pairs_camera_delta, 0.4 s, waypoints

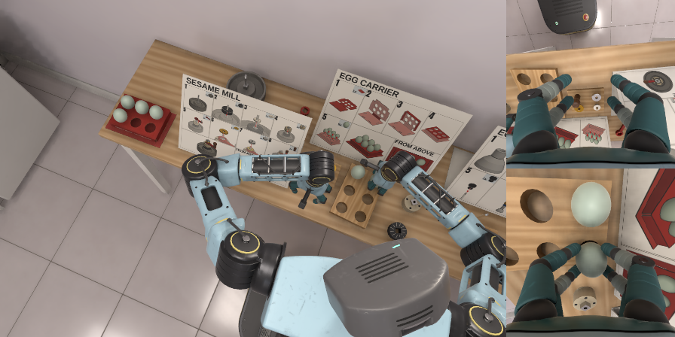R 423 39 1238, 6 21 98, 45 -88 16, 26, tips 19 -21 131, 19 22 131, -19 22 131, -19 -21 131. L 170 69 1129, -1 32 95, -89 -44 14, 53, tips 19 35 131, 19 -34 131, -19 -34 131, -19 34 131. Base. Camera 1235, 0 -33 -95

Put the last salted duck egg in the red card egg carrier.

R: position x=+7 y=+7 z=-58 rotation rx=-0.4 ry=+0.1 rz=+0.0 grip=-15 thumb thumb_x=+0 thumb_y=+5 thumb_z=-1 index index_x=+0 index_y=-9 index_z=-3 middle middle_x=+0 middle_y=-9 middle_z=-3 ring ring_x=+0 ring_y=+10 ring_z=-3 | L: position x=+18 y=-9 z=+4 grip=+1 thumb thumb_x=+0 thumb_y=+0 thumb_z=+0 index index_x=+0 index_y=+0 index_z=+0 middle middle_x=+0 middle_y=+0 middle_z=+0 ring ring_x=+0 ring_y=+0 ring_z=+0 | base forward=+0 left=+0 turn_left=+0.0
